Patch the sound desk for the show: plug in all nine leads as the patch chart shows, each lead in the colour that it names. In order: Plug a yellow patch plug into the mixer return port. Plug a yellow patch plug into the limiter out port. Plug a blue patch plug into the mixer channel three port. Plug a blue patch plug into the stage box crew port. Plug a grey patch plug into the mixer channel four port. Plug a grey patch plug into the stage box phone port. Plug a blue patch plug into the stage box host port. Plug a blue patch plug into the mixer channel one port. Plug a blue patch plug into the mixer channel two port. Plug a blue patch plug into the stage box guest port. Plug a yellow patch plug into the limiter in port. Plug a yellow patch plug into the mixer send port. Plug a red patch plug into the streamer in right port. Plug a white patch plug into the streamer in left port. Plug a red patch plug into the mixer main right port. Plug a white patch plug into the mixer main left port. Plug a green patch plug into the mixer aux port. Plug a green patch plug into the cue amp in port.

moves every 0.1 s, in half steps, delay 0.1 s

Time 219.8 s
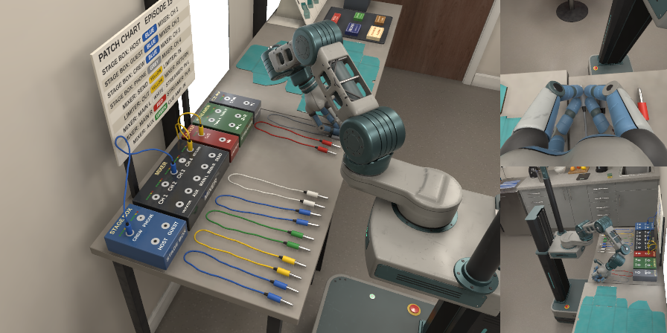C543 R576720533563572471424550457011t500486658i514500658m500516658r481500657e544633503

Rt500505500i494500500m500493499
Rt500506500i494500500m500492499
Rt500505499i494500499m500491498
Rt500504497i493500496m500492496r502500499
Rt500507495i489500493m500489493r506500497
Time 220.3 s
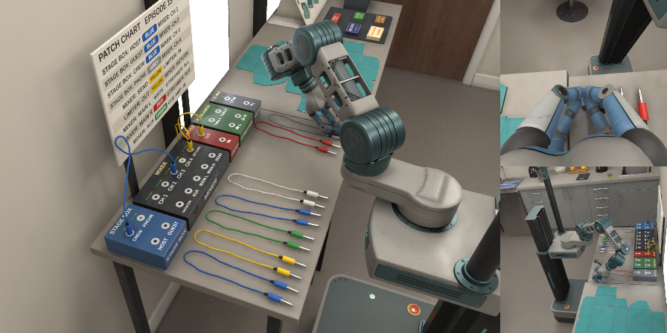C543 R576720532563572471424550457004t500490659i511500660m500513660r481500657e544633503

hold
Rr506500498
Rt500506497
hold
hold
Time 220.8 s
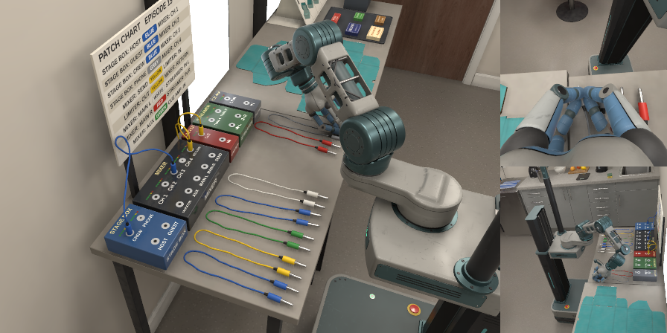C543 R576721533563572471424550457003t500491658i510500658m500513658r481500656e544633503

hold
R501498498
R501494498t500503498i493500496m500493496r504500499
R500494500t500495499i502500498m500501498r501500500
Rt500488500i510500499m500510500r496500501
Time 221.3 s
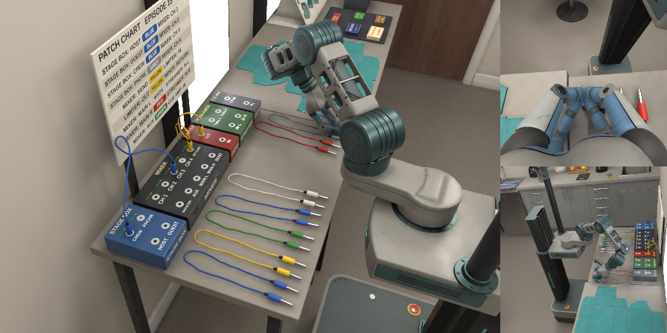C543 R576720532563572471424550457001t500491658i511500659m500511657r482500656e544632503

Rt500488500i511500499m500511500
Rm500509501
hold
hold
Rr499500500
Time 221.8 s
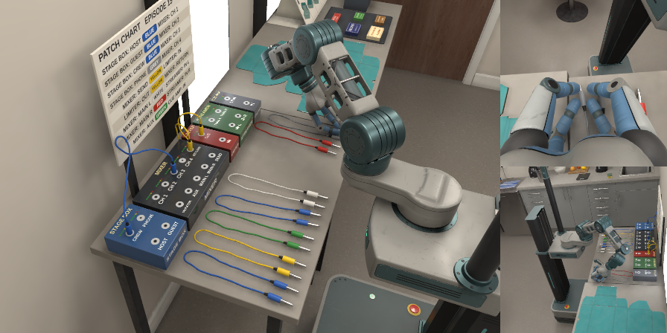C543 R576720532563572471424550457025t500478658i522500657m500522657r478500657e544632503

hold
R500500500500498500500
R500500500499496502500
R503500499499492502500
R503500499500488500500
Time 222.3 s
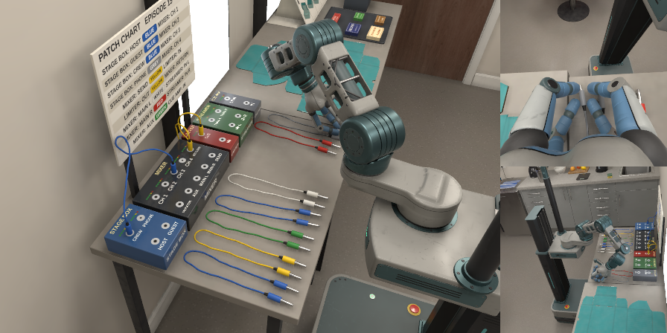C543 R576720532564572472425549455026t500478658i523500657m500522657r477500657e544632503

R502500501502486501500
R500498500502484501500
R501498498500484500500
R500500500500486500500
R500500500500488500500
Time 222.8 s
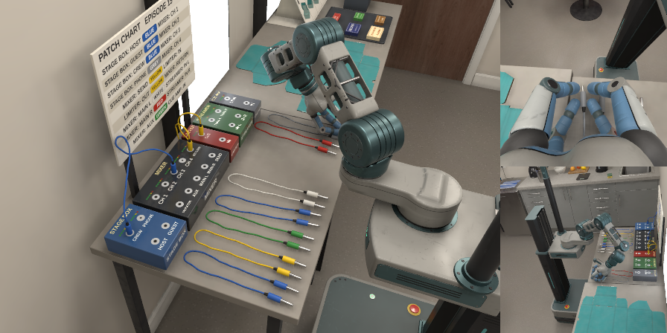C543 R576720533567572481432549446026t500478658i523500657m500522658r477500657e543629498

R502502501
hold
R500504500
R500506500
R500500500
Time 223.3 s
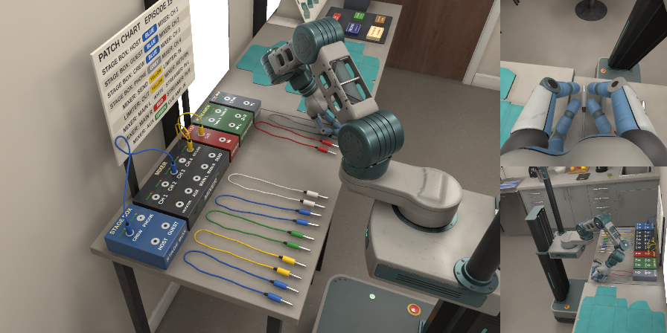C543 R576720533567572484434549443025t500478658i523500657m500521657r478500657e543628497

Rm500502501
hold
hold
hold
Rm500502500
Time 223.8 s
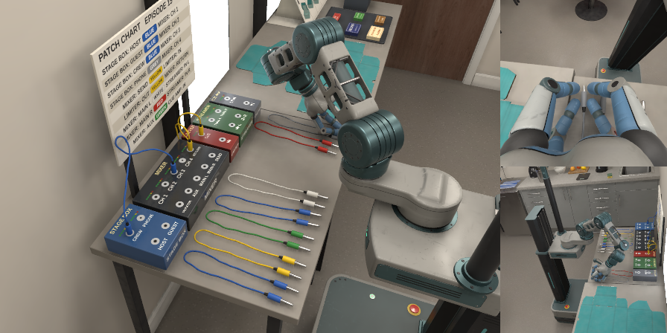C543 R576720533567572484434549443025t500478658i523500657m500522657r478500657e543628497

hold
hold
R500502500t500505500i495500500m500497501r504500501
hold
R500502500t500505500m500496500r504500500
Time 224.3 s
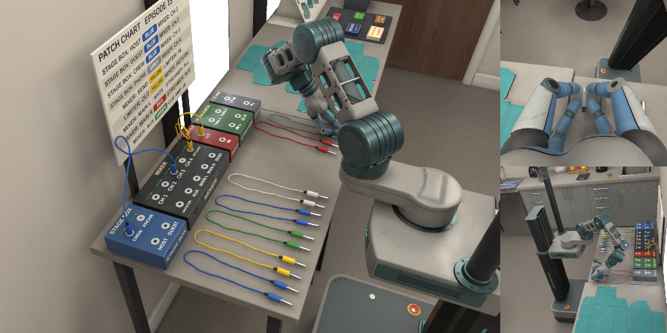C543 R576720533567572484434549443022t500480658i521500657m500521657r480500657e543628497

Rt500505500i495500500m500498500r506500500
Rt500505500i495500500m500500499
Rt500505500i495500500m500501500r506500500
Rt500506500i495500500r507500499
Rt500505500i495500500r508500499
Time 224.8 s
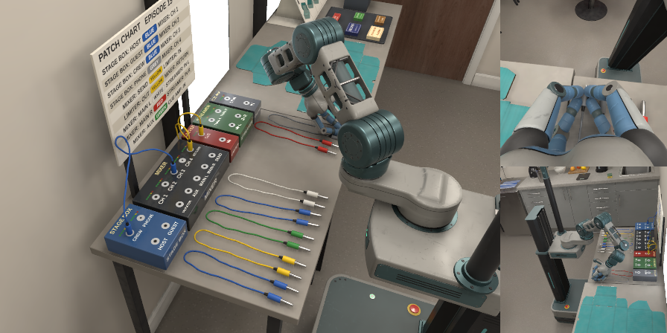C543 R576720533567572484434549443013t500488658i514500657m500520657r484500659e543628497

Rt500506499i495500500r509500498
Rt500505499i494500499r509500498
Rt500503498i496500498m500498499r506500497
Rt500505497i493500496m500494498r509500495
hold
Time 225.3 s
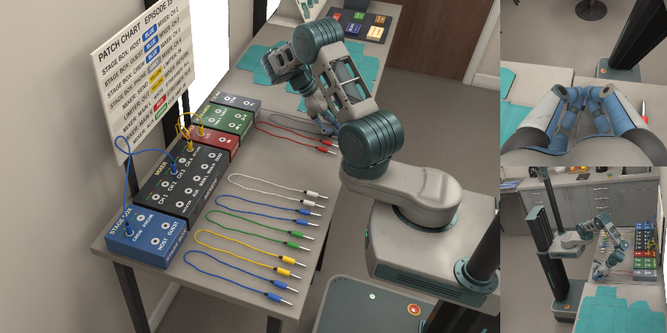C543 R576720533567572484434549443011t500490658i511500658m500520657r487500659e543628497

Rr509500495
hold
hold
R500496500t500501498i498500497m500497498r504500496
R500492500t500494499i505500499m500500499r497500498
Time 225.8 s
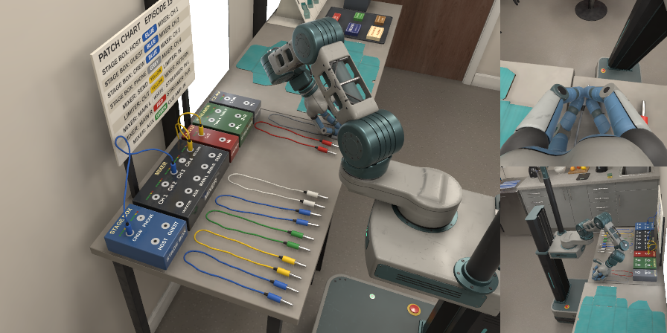C543 R576720533567572484434549443010t500491658i511500658m500519657r488500659e543628497

Rt500489500i509500500m500502500r492500499
Rt500490500i509500500r492500499
hold
Rr497500500
Ri501500500
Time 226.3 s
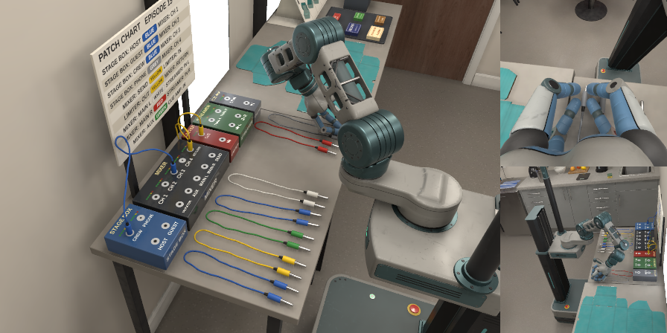C543 R576719533567572484434549443023t500479657i521500657m500521657r479500657e543627497

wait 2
R500500500500502500500
R502500501500506500500
R503502499500512500500
R503504499501516498500
R501504498501516498500
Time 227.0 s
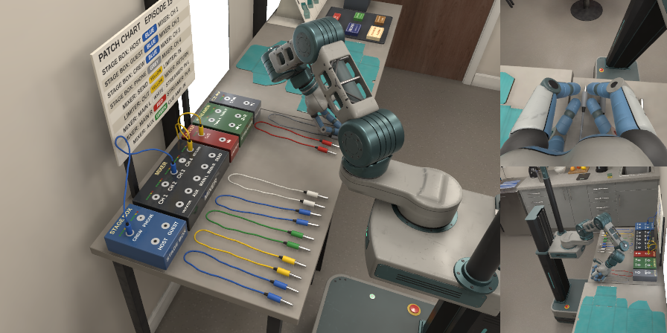C543 R577719533566572480430549447023t500479657i521500657m500521657r479500657e543628498

R501502498500512500500
hold
R500500500498502499500
hold
hold
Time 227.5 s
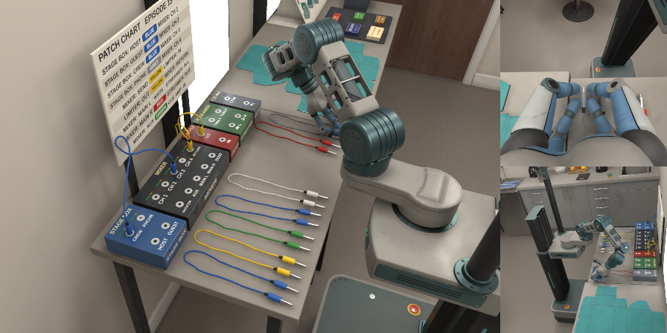C543 R577720532565572475427550452023t500479657i521500657m500521657r479500657e544630501

hold
hold
Rt500505500i495500500m500495500r504500500
R500502500
Rt500505500i495500500m500495500r505500500
Rt500505500i495500500m500495500r505500500
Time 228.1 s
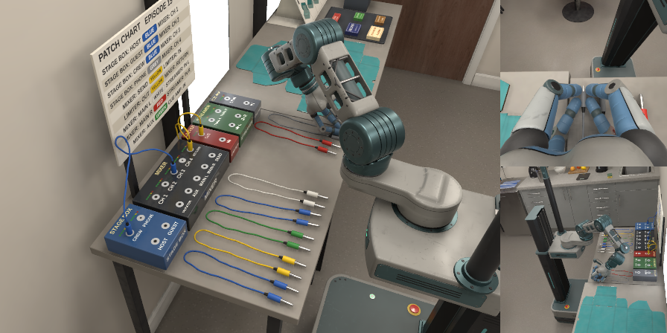C543 R577720532565572475427550452016t500483657i517500657m500518658r481500657e544631501

Rt500505500i495500500m500494500r505500500
Rt500505500i495500500m500494499r506500499
Rt500505500i495500500m500492499r507500499
Rt500505500i495500500m500491499r508500499
Rt500505499i494500499m500491498r509500498
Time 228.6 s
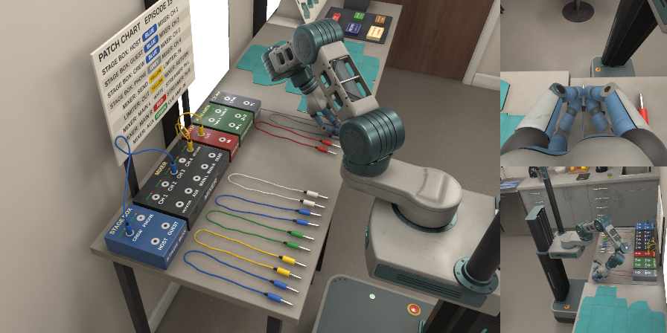C543 R577720532565572475427550452007t500489658i512500658m500516660r483500659e544631501

Rt500505499i494500499m500490497r510500498
Rt500504498i495500498m500491496r508500496
R503504499t500507497i491500496m500486494r513500494
Ri490500495
hold
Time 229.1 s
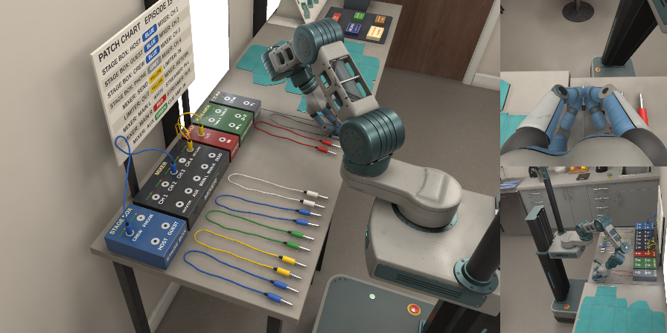C543 R576720532565572475427550453005t500491659i511500659m500514661r484500660e544630501

hold
hold
hold
hold
hold
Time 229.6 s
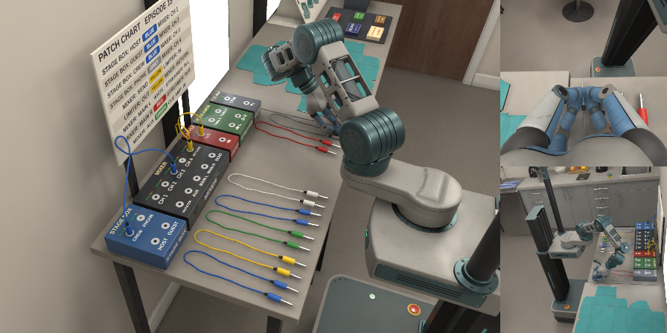C543 R576720532565572475427550453004t500491659i511500659m500514661r484500660e544630501

hold
hold
hold
hold
hold
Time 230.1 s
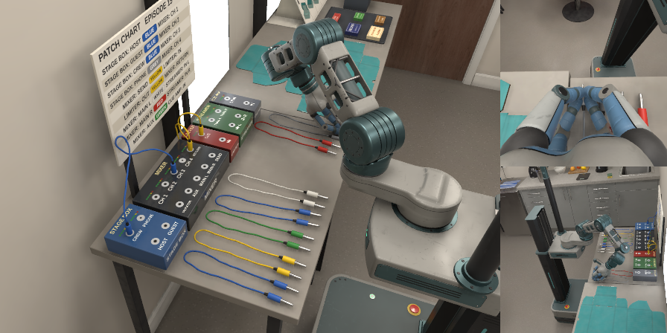C543 R577720532565572475427550453004t500491659i511500659m500514661r484500660e544630501

hold
hold
R502502501
R502500501
R502498501
R500494500
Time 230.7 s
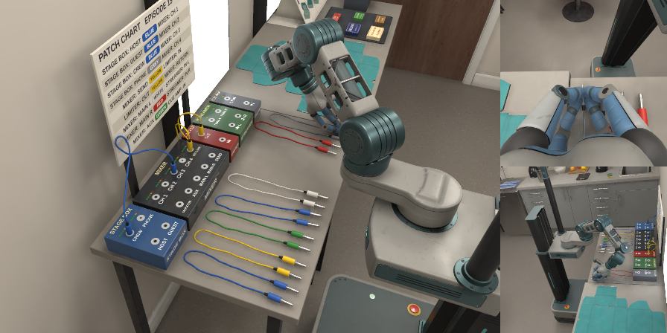C543 R577719532565572475427550452002t500491659i511500659m500512660r486500660e544630501

R500494500
R500492500
R500492500
R500492500
R498494499
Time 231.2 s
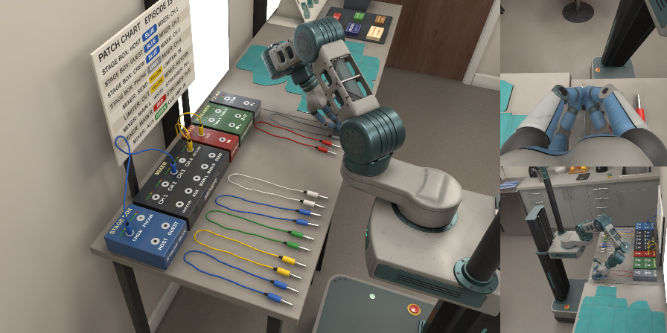C543 R577718532565572475427550452002t500491659i511500659m500512660r486500660e544629501

hold
R500500500
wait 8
R500494500
R500488500
R497482501
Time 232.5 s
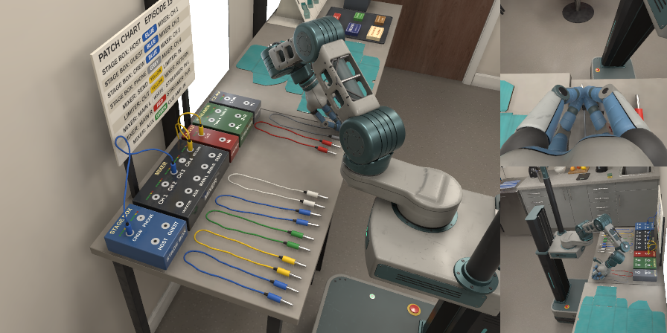C543 R576717532565572475427550452002t500491659i511500659m500512660r486500660e544629501

R496476500502500501500
R495472502503500504500
R495470502505498509500
R489466499508496515500
R482462496512496521500
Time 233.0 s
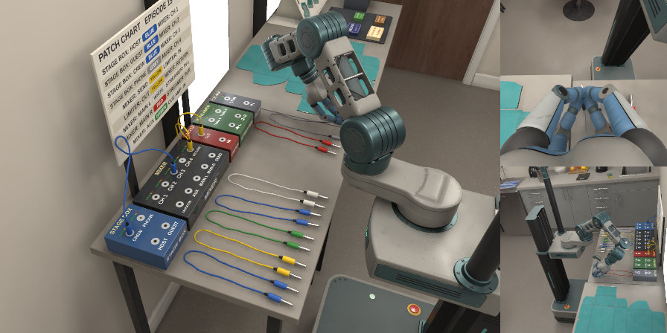C543 R575710533563574477426548453002t500491659i511500659m500512660r486500660e546624498

R475460493516494523500
R468458492515494525500
R462456491515494525500
R458456491515494525500
R454456490515494525500
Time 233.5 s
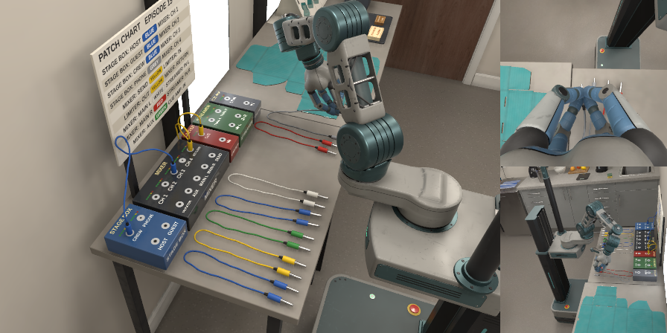C543 R566699531544589492419537455002t500491659i511500659m500512660r486500660e554608477

R452454489515494525500e518474429
R451454486515494525500
R450454485516494523500
R451454486516494523500
R452456484515494525500
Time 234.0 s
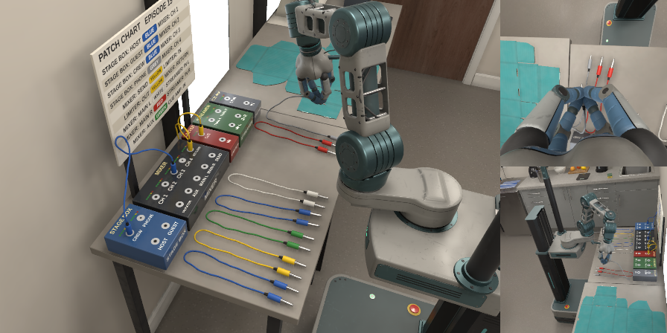C543 R554688529526596507415526454002t500491659i511500659m500512660r486500660e558603462

R454454481510494525500
R454454481507494523500
R452450480508496521500
R449446476506496520500
R449444472505496522500
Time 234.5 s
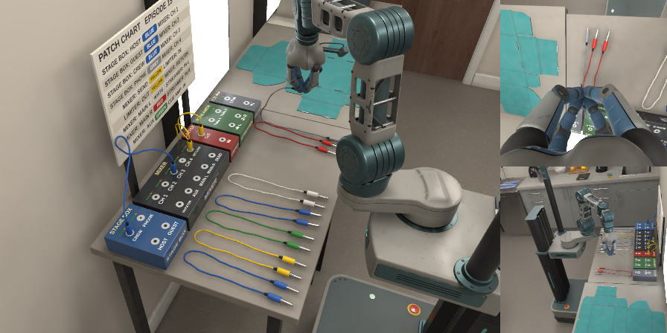C543 R538674523503598518413511452001t500491659i511500659m500511660r487500659e565599445

R448444474505496522500m500490495
R447446471505496522500
R442448468505496522500
R443452467503496521500
R446460468504496520500
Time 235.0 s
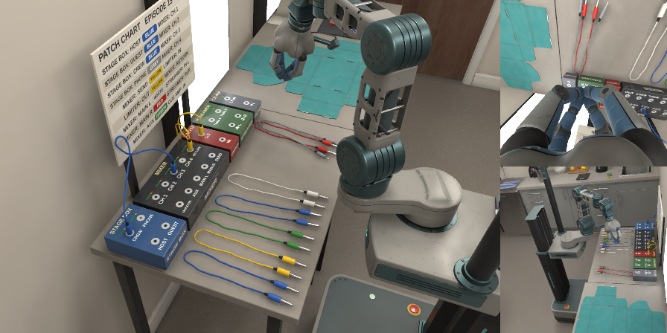C543 R525660516485596523414498449000t500491659i511500659m500510659r487500659e568598437

R465476481503498512500
hold
hold
hold
hold
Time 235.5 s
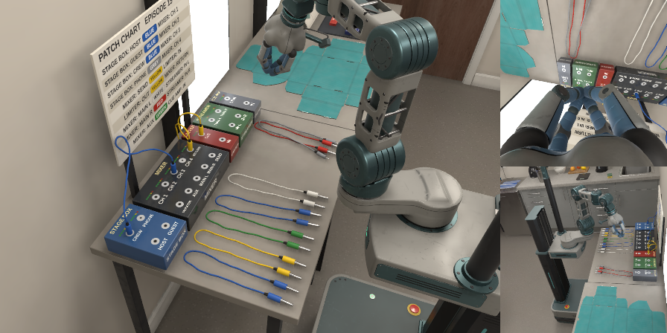C543 R517654512476594525415492448000t500491659i511500659m500510659r487500659e570598434

hold
R476492484502496510500
R451484468503494517500
R439486460504496520500
R438494462501498521500
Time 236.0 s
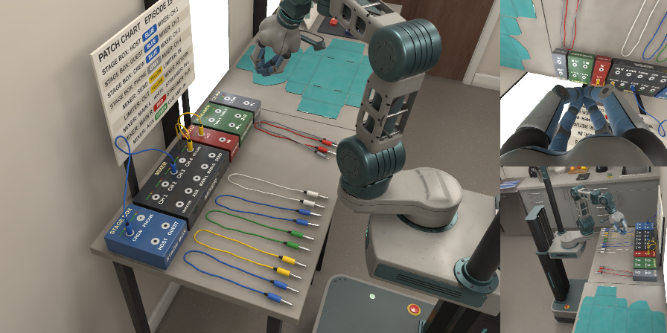C543 R510652507468591526417486446000t500491659i511500659m500510659r487500659e571598432

R435498460500500520500
R431502454498502519500
R428504451497504521500
R426504450497504521500
R428504451496504518500
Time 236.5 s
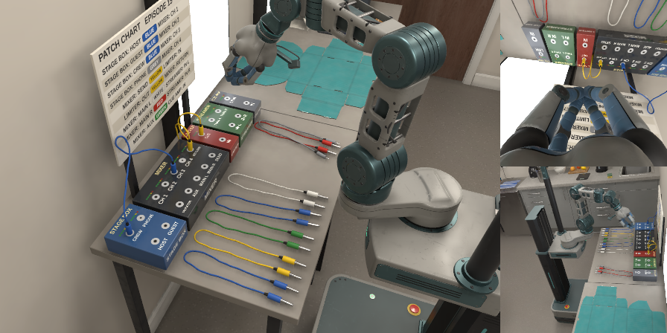C543 R491652495452584525420470447000t500491659i511500659m500510659r487500659e572598428

R429506453496502518500
R435508459495502520500
R445510466495504520500
R457514473497502516500
R465520479496500514500
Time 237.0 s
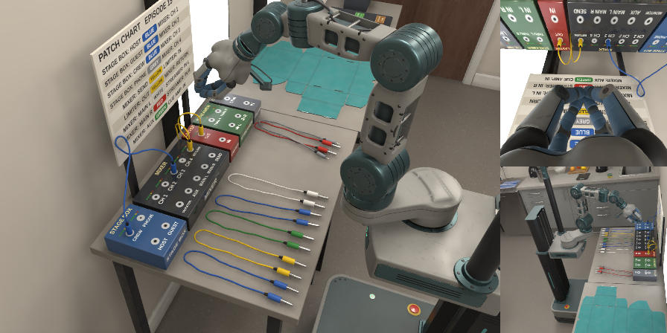C543 R473654484439576523425455451000t500491659i511500659m500510659r487500659e570598426

R474540485497500512500
R476562489498502510500
R479582488497500507500e472504507
R483592490497500507500
R486592493498500508500
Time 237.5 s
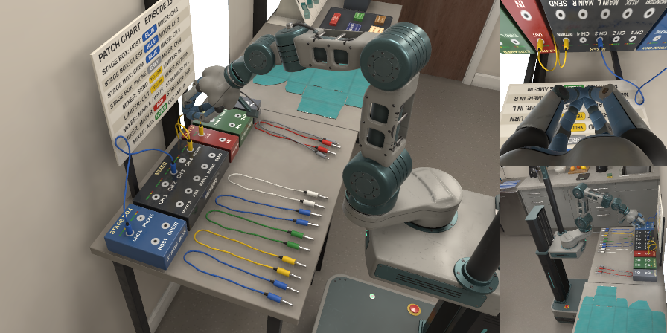C543 R465672479432571521430447453000t500491659i511500659m500510659r487500659e564599428

R490588498498500508500
R493576501497500505500
R494564504
R495556502499500502500
R495550502
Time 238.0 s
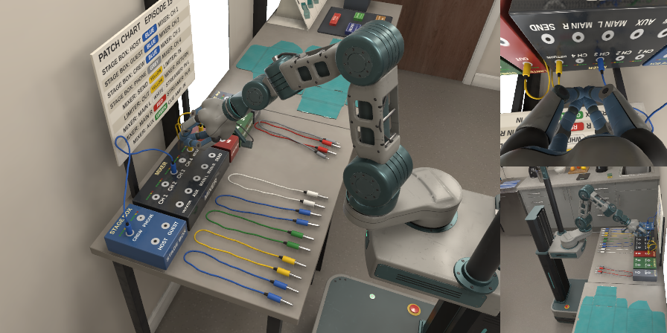C543 R463692479429568520432443454000t500491659i511500659m500510659r487500659e555602436

R495544502
R496538503
R497528501
R497518501
hold
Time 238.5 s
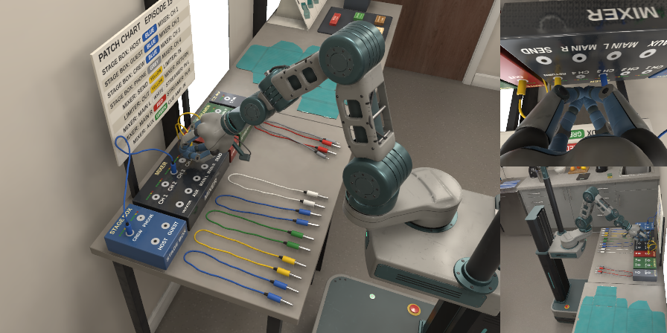C543 R462700480429568520432443454000t500491659i511500659m500510659r487500659e550604440

R500502500
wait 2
R503498499t500508496i489500494m500489494r511500494
R508494497501500498500t500510495i485500492m500486492r514500493
R519482491501500494500m500485492r515500493
R533470487502500490500r514500493
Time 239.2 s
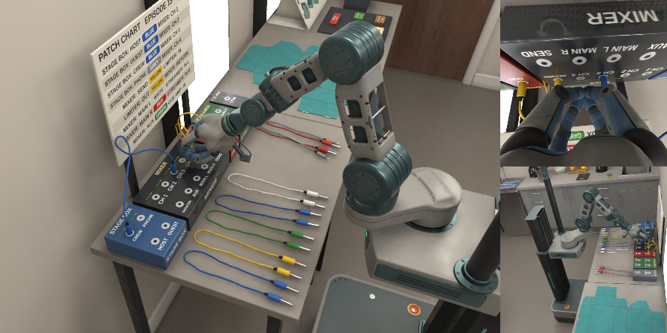C543 R463700479430569520432444454000t500492659i511500659m500510659r488500659e551603438

R551458482504500486500t500510495
R562452476504502482500t500508496i488500494m500489494r511500494
R566462476501504478500t500510495i486500493m500486493r513500493
R566478478498504477500i485500492m500486492r514500492
R568492492497508474500t500506496i489500494m500490494r510500494
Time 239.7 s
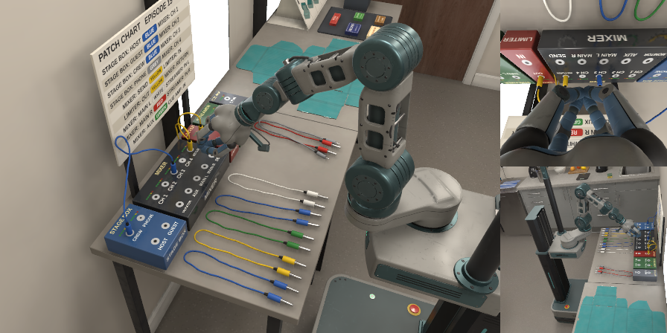C543 R476690474439576523424454453000t500492659i511500659m500510659r488500659e564599427

R573498505495512469500t500500498i496500497m500497497r504500497
R577500514494512466500t500493498i504500498m500506498r497500498
R579502524495512469500t500496499i502500498m500503499r499500499
R582502532495512469500t500492500i506500499m500507499r494500499
R585504535496512467500i506500500m500506500
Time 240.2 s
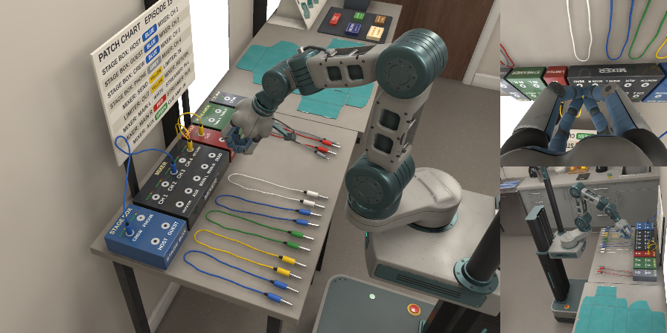C543 R497690476463590524411474462008t500487657i514500658m500513658r486500657e571598421

R584504537496512467500t500493500i507500500m500507500r493500500
R581504538496512467500t500495500i506500500m500506500r495500500
R581504536492514470500t500496500r496500500
R580506533488514474500
R576514531483512479500
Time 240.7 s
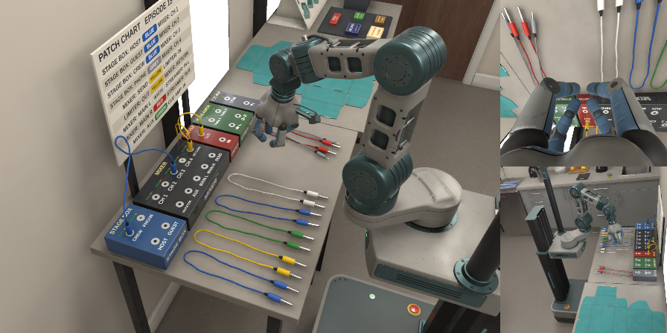C543 R520691485493597521404498474025t500478657i522500657m500522657r478500657e571598424

R573522532478512481500m500501500
R573530532475512482500
R574536530476512484500
R572542529476512484500
R570546530477512483500e471512581
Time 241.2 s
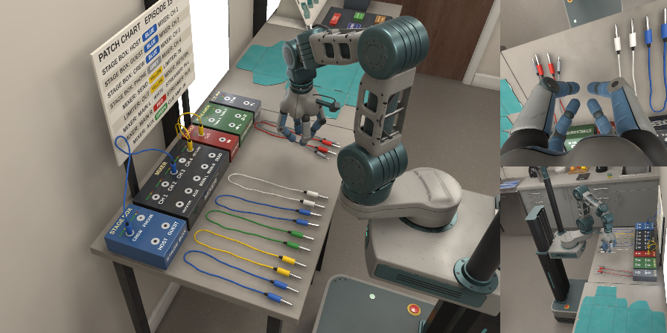C543 R543698493512599499402512484027t500477657i523500657m500523657r477500657e565599441

R569550532478512481500
R566552529480512482500
R553542525484510486500
R536528517489506490500
R519514507
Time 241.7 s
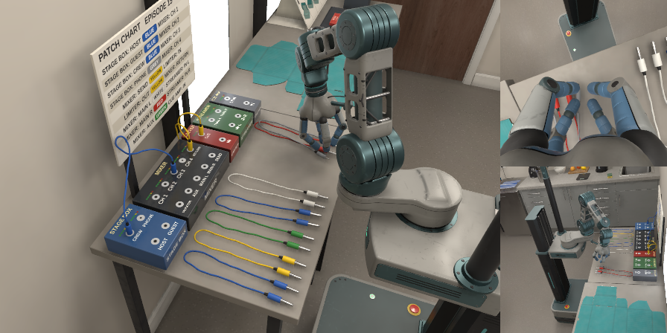C543 R559710500524595480403523491027t500477657i523500657m500523657r477500657e560603460

hold
R500500500500500500500
hold
Rt500501500i499500500m500499500r501500500
R499504502t500504499i494500498m500494498r506500498
R499508502t500503500i497500500m500497500r503500500
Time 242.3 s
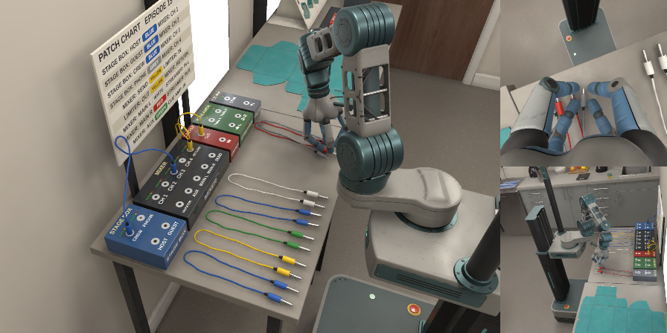C543 R561712501526594477403524491027t500477657i523500657m500523657r477500657e559604464

R498510504t500502499i496500499m500496499r504500499
R498510504t500499501i501500501m500501501r498500501
R498510504t500502499i497500499m500497499r503500499
R498512504t500499500i501500500m500501500r499500500
R499512502t500503498i496500498m500496498r504500498
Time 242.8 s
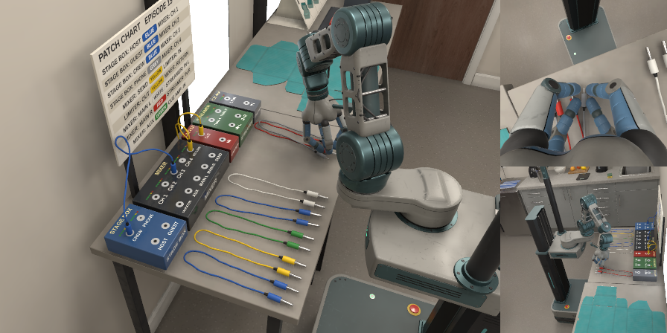C543 R561714502526594477403525491020t500480657i519500657m500519657r481500657e559605466

R499510502t500501501i501500501m500500501r500500501
R499510502t500501500i497500499m500497499r503500499
R499510502502502501500t500502501i498500501m500498501r502500501
R499508502t500504501i497500501m500497501
R500508500500500500500r502500501
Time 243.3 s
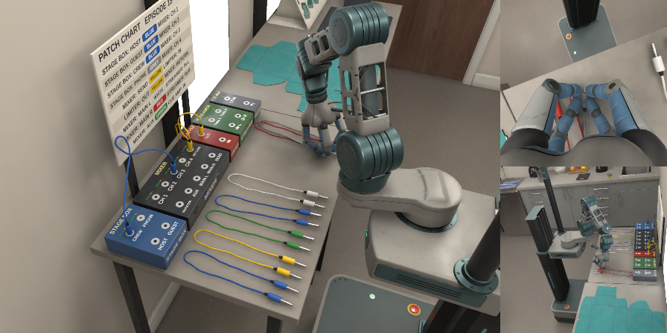C543 R560717502526594478403524491015t500482657i516500656m500516656r484500656e558606468

R500508500t500502499i497500499m500497499r503500499
R500508500t500506497i491500496m500491496r509500497
R500506500t500501500i500500501m500500501r500500501
R500504500t500499501i502500501m500502501
R500500500
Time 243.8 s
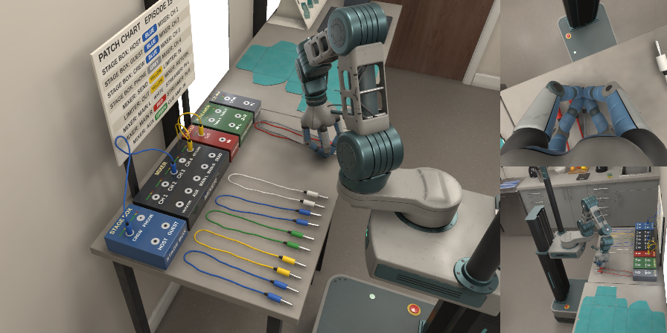C543 R560719502526594478403524492006t500487656i512500656m500512656r488500656e557606469

Rm500502501r498500501
hold
Rm500500501
Rm500499500
hold
Rm500500499
hold
R500502500
hold
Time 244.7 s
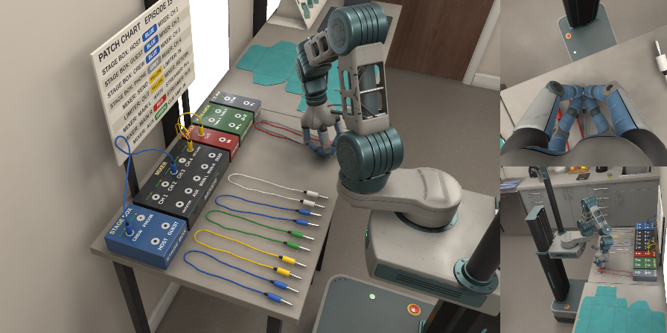C543 R560719502526594478403524492010t500486657i514500657m500514657r485500658e558606469

R500502500
hold
R500502500r501500500
hold
hold
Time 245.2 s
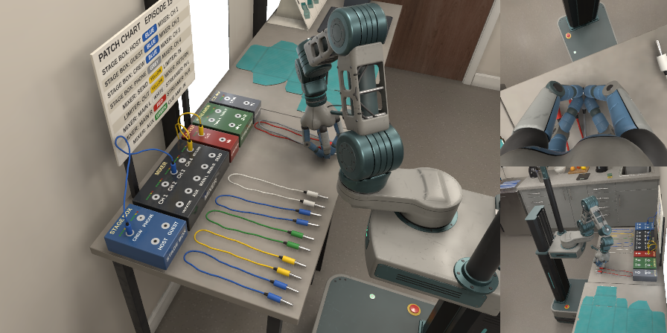C543 R560720502526594478403524491010t500486657i514500657m500515657r486500657e557607469

Rr499500500
hold
hold
hold
hold
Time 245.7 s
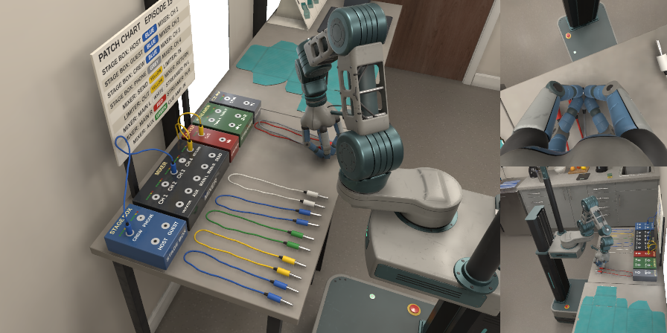C543 R560720502526594478403524491010t500486657i514500657m500515657r486500657e557607469

R499500497504500497500
R499500497507500494500
R497500496510500489500
R500502496512500488500
R498502495513500486500
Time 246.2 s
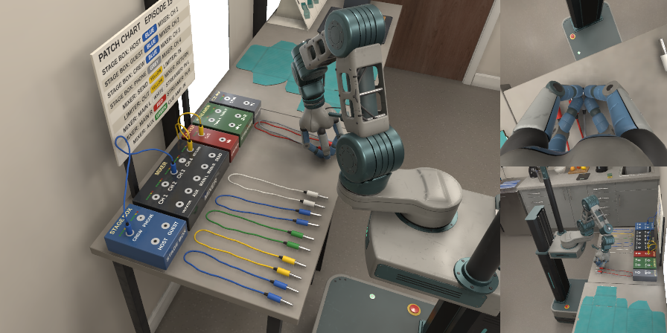C543 R560720502532593484405531493010t500486657i514500657m500514657r486500657e555607466

R499500493513500486500
R498502495511500490500
R499502497507500494500
R500500500504500497500
R500500500
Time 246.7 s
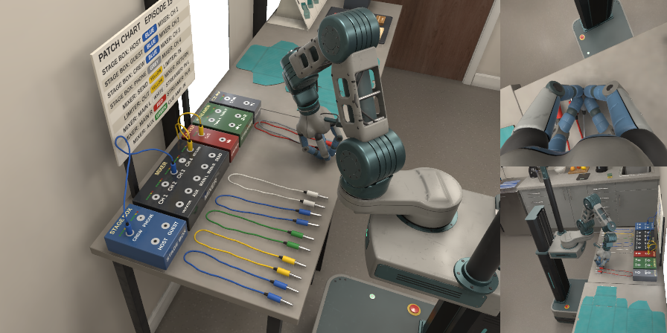C543 R560720501539592492408539497010t500486657i514500657m500515657r486500657e552607463

hold
Rm500500501
hold
hold
hold
hold
